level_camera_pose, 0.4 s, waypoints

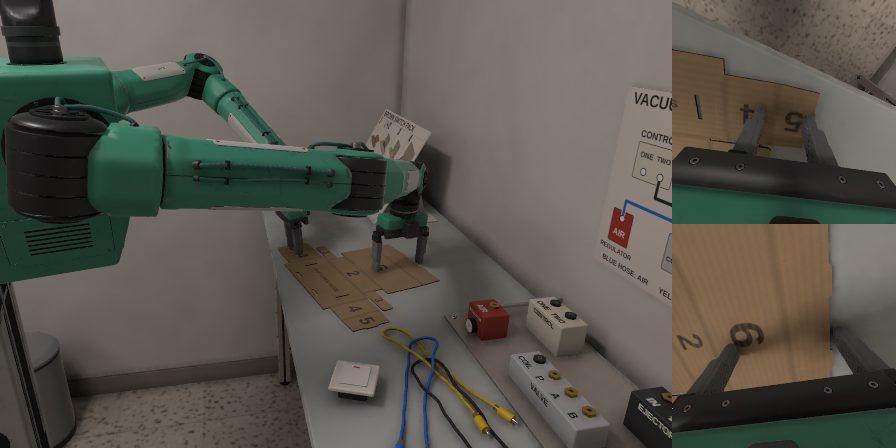R 150 525 1099, -5 100 -2, 89 6 45, 110. L -101 525 1194, 9 100 4, -43 0 90, 43. Base. Camera 541, 0 36 93, 100 -1 0
R537631525495600498589506545110 L475631548509600504457500590043 B500500500

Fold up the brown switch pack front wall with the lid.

R535629523491599505589506546110 L475633548508600504457500590043
